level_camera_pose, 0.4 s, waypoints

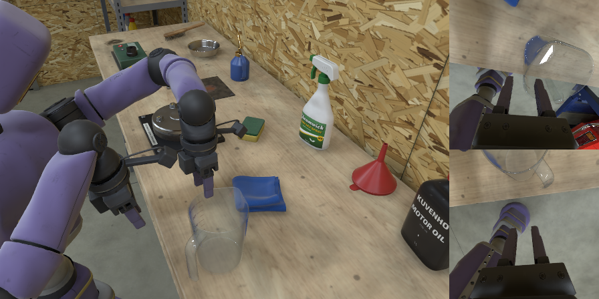R -157 465 428, 25 96 12, 40 1 -92, 22. L -47 499 538, 3 100 -6, 50 -6 -86, 34. Camera 659, 0 60 80, 100 1 0
R461616357525596512540501408022 L488625385503600494550494414034

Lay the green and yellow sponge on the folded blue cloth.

L489632384503600494551494414034
